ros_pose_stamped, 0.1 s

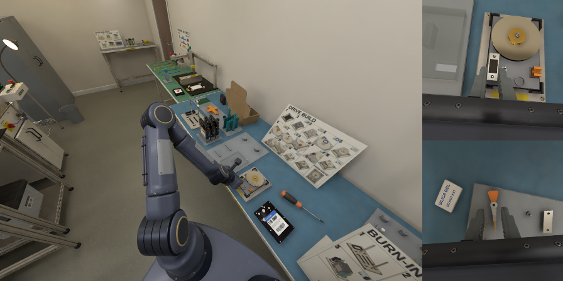R 435 -620 71, -25 6 -97, 23 97 0, 26. L 450 97 53, 57 -31 -76, -47 -88 0, 17. Camera 44 38 736, 61 34 -71, 49 -87 0
right_pose: {position: {x: 0.4347, y: -0.6202, z: 0.0714}, orientation: {x: -0.117, y: -0.985, z: -0.015, w: 0.128}}
right_gripper: {position: 0.0261}
left_pose: {position: {x: 0.4498, y: 0.0970, z: 0.0532}, orientation: {x: 0.910, y: -0.229, z: 0.334, w: 0.083}}
left_gripper: {position: 0.0168}

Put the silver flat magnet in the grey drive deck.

right_pose: {position: {x: 0.4348, y: -0.6200, z: 0.0714}, orientation: {x: -0.117, y: -0.985, z: -0.015, w: 0.128}}
left_pose: {position: {x: 0.4503, y: 0.0970, z: 0.0466}, orientation: {x: 0.911, y: -0.228, z: 0.334, w: 0.082}}
left_gripper: {position: 0.0083}
